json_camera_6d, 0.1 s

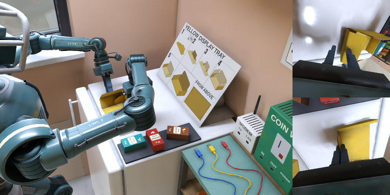R -34 32 1253, -1 77 64, -89 28 -35, 1. L -166 -33 1370, 22 96 19, 38 10 -92, 32. Base. Camera 893, 1 -78 -63
{"right": {"position": [-0.034, 0.032, 1.253], "rotation": [0.455, 0.568, -0.686, -0.891, 0.285, -0.354], "gripper": 0.001}, "left": {"position": [-0.166, -0.033, 1.370], "rotation": [0.901, -0.271, 0.339, 0.376, 0.096, -0.922], "gripper": 0.032}, "base": [0.000, 0.000, 0.000]}

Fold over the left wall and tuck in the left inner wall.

{"right": {"position": [-0.036, 0.036, 1.257], "rotation": [0.451, 0.562, -0.694, -0.893, 0.280, -0.354], "gripper": 0.000}, "left": {"position": [-0.158, -0.019, 1.358], "rotation": [0.901, -0.269, 0.341, 0.376, 0.088, -0.922], "gripper": 0.032}, "base": [0.000, 0.000, 0.000]}
